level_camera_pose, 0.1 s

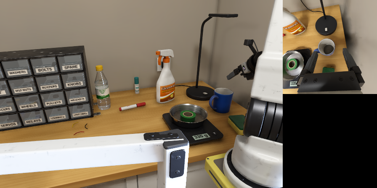R 388 273 737, -18 67 72, 97 0 24, 68. Camera 455, -2 42 91, 100 4 0
R597568434482567572597500524068

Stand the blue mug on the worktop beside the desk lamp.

done
